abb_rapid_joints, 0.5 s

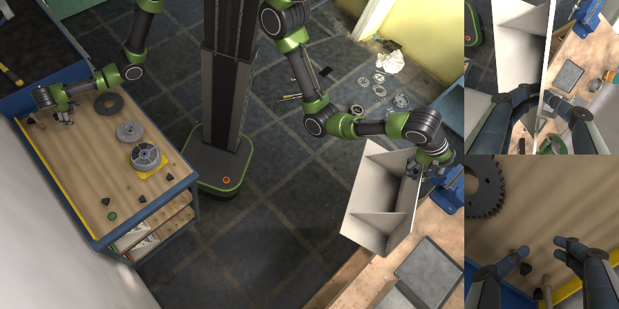R joints 42 18 74 -36 -107 -69, 393 -579 958, 3 0 -100, 93 36 3, 36, tips 0 -27 145, 12 27 147, -12 26 146. L joints 60 41 103 -20 -93 -165, 342 781 1345, 2 23 -97, 7 97 23, 0, tips 0 6 145, 12 -7 146, -12 -8 146. Torso joints 810. Base. Camera 904 297 2176, -44 -9 -89, -33 94 7
T_ROB_R: MoveAbsJ [42.2,18.1,74.2,-35.7,-107.3,-69.5], vmax, fine, tool0;
T_ROB_R: g_MoveTo 36.5;
T_ROB_R: Set_thumb [0.0,-27.3,145.0];
T_ROB_R: Set_index [11.5,26.5,146.8];
T_ROB_R: Set_middle [-11.5,26.1,146.4];
T_ROB_L: MoveAbsJ [60.5,40.8,103.2,-19.9,-93.5,-165.3], vmax, fine, tool0;
T_ROB_L: g_MoveTo 0.0;
T_ROB_L: Set_thumb [0.0,6.3,144.8];
T_ROB_L: Set_index [11.5,-7.3,146.0];
T_ROB_L: Set_middle [-11.5,-7.8,146.3];
Set_torso [809.9];
Set_base [0.0,0.0,0.0];

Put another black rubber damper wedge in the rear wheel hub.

T_ROB_R: MoveAbsJ [51.0,25.0,61.3,-38.7,-74.4,-103.0], vmax, fine, tool0;
T_ROB_R: g_MoveTo 36.2;
T_ROB_R: Set_thumb [0.0,-27.4,145.0];
T_ROB_R: Set_index [11.5,26.6,146.8];
T_ROB_R: Set_middle [-11.5,26.1,146.3];
T_ROB_L: MoveAbsJ [60.4,40.8,103.3,-20.0,-93.6,-165.4], vmax, fine, tool0;
T_ROB_L: Set_thumb [0.0,-14.8,132.8];
T_ROB_L: Set_index [11.5,14.4,133.8];
T_ROB_L: Set_middle [-11.5,12.4,135.6];
Set_base [0.1,0.1,0.0];
